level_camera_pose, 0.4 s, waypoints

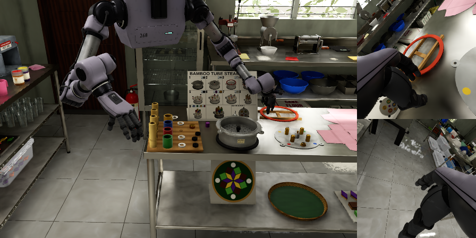R -176 473 910, 0 100 0, 89 0 -45, 96, tips 15 -12 123, 26 105 124, 5 106 125, -16 106 122, -40 102 103. L 512 697 1602, 0 100 0, -49 0 -87, 40, tips 15 -19 124, 23 -74 126, 5 -75 126, -11 -40 66, -27 -38 60. Base. Camera 806, 0 43 90, 100 0 0
R456618477500600500589500455096t500500500i500500500m500500500r500500500l500500500 L628674650500600500451500413040t500500500i500500500m500500500r500500500l500500500 B500500500

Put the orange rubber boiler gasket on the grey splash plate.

L645681664500600500461500408040l500500499
